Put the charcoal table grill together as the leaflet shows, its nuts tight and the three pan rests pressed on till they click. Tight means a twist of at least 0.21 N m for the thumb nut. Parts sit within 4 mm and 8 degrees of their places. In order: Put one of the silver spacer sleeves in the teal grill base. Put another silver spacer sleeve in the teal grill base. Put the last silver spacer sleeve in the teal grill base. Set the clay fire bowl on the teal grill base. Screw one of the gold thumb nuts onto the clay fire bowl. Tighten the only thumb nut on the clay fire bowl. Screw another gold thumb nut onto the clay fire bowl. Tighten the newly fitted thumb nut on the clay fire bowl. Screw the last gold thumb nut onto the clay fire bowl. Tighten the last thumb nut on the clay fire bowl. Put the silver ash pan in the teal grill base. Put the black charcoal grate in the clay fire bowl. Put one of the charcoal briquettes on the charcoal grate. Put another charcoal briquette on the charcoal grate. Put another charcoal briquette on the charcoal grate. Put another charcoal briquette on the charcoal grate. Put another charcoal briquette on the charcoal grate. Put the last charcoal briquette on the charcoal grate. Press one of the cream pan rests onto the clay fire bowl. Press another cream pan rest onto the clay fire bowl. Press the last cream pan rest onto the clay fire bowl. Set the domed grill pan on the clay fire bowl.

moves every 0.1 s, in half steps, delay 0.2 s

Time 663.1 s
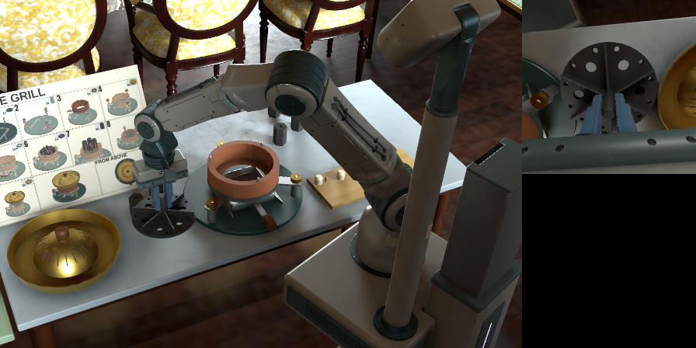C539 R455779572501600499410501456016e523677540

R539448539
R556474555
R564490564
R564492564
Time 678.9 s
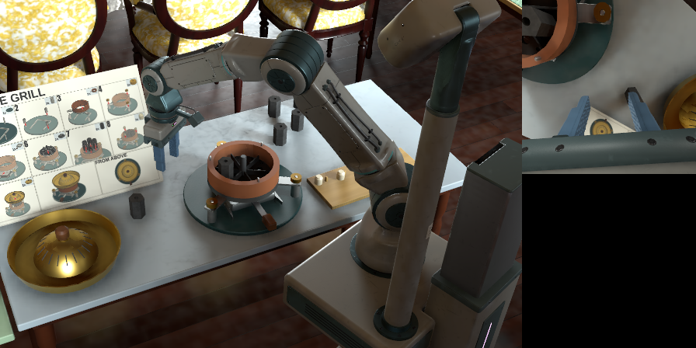C539 R454773602502600500460501408051e521677558

R441530485500462500500e458540505
R453548489500460500500
R469558491498462501500
R481560496499474503500
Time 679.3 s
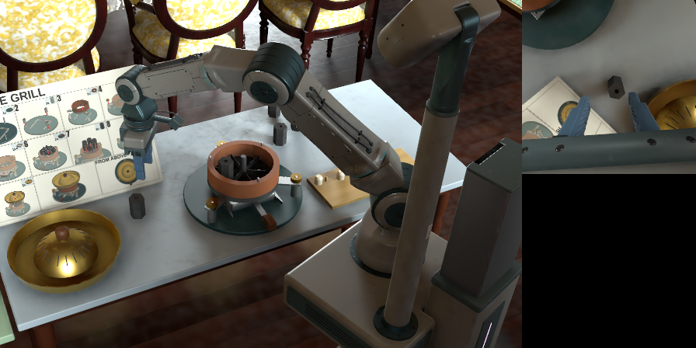C539 R441778598502600501487501401051e513685559

R486552497501486502500
R491538496
R494524499
hold
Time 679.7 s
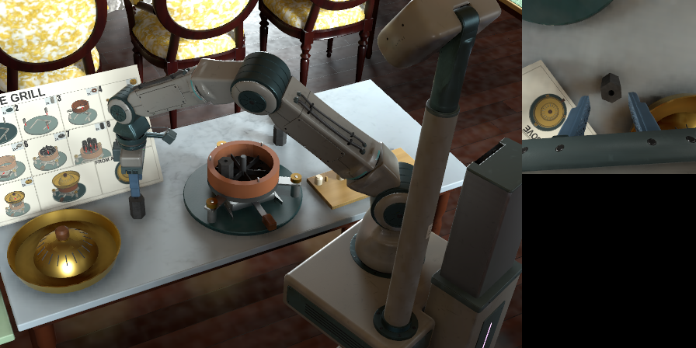C539 R437789597501600501504501400051e507691561

hold
hold
hold
R500504500
R500510500
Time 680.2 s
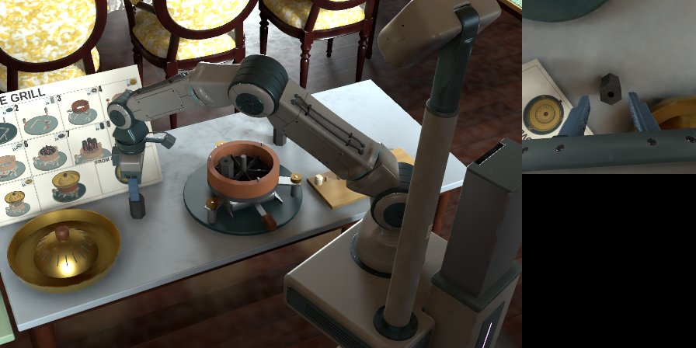C539 R436791597501600501504501400051e506693561

R499518498
R499522498
R501524497498500501500
R502524499
